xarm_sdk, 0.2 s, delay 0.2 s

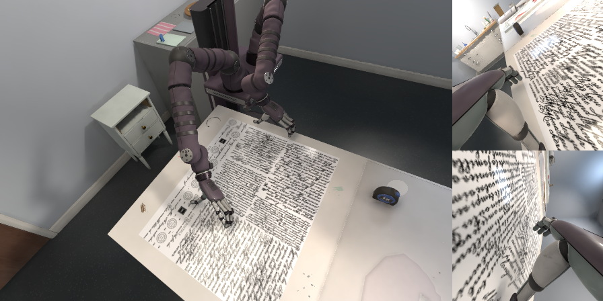R 357 -854 912, 5 -70 -71, 100 2 5, 114, tips 15 -48 120, 21 134 123, 4 133 123, -13 134 119, -31 134 100. L 387 -362 925, -1 -4 -100, -100 -1 1, 114, tips 15 48 120, 21 -133 123, 4 -133 123, -13 -134 119, -31 -132 102. Camera 664 -994 1754, -40 42 -81, 83 54 -13
right.set_servo_cartesian([357.0, -853.6, 912.3, 175.7, 44.6, 88.1])
right.set_gripper_position(850)
right.move_thumb(14.9, -48.0, 120.4)
right.move_index(20.9, 133.6, 123.3)
right.move_middle(3.9, 133.3, 122.9)
right.move_ring(-12.6, 134.3, 118.6)
right.move_little(-31.0, 133.9, 99.9)
left.set_servo_cartesian([386.5, -362.1, 924.6, 179.7, -2.1, -89.6])
left.set_gripper_position(850)
left.move_thumb(15.0, 48.1, 120.4)
left.move_index(20.9, -133.0, 123.3)
left.move_middle(4.0, -133.2, 123.4)
left.move_ring(-12.6, -134.1, 118.7)
left.move_little(-30.8, -132.0, 101.9)

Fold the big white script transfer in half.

right.set_servo_cartesian([365.5, -878.7, 922.3, 176.7, 40.0, 88.5])
right.move_thumb(15.0, -48.1, 120.3)
right.move_index(20.8, 133.2, 123.9)
right.move_middle(3.9, 133.3, 122.8)
right.move_ring(-12.5, 134.5, 118.5)
right.move_little(-30.7, 133.9, 100.0)
left.set_servo_cartesian([401.0, -379.9, 922.3, 180.0, -1.7, -89.6])
left.move_thumb(15.0, 48.2, 120.3)
left.move_index(20.8, -133.1, 123.2)
left.move_middle(4.1, -133.4, 123.8)
left.move_ring(-12.5, -134.3, 118.6)
left.move_little(-31.1, -133.6, 100.1)
